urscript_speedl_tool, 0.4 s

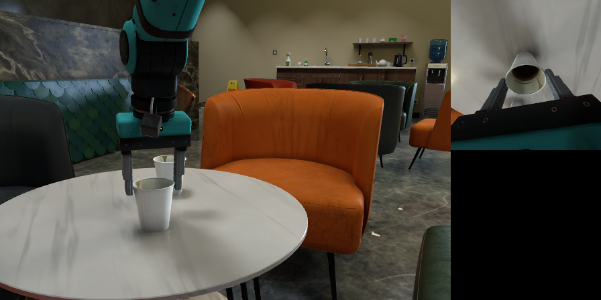R -119 189 594, -6 98 16, -93 0 -36, 71. Camera 818, 0 21 98, 100 -1 0

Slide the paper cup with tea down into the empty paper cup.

speedl(in_tool([0.002, -0.001, 0.001, 0.00, 0.00, 0.00]), a=5)
rq_move(105)
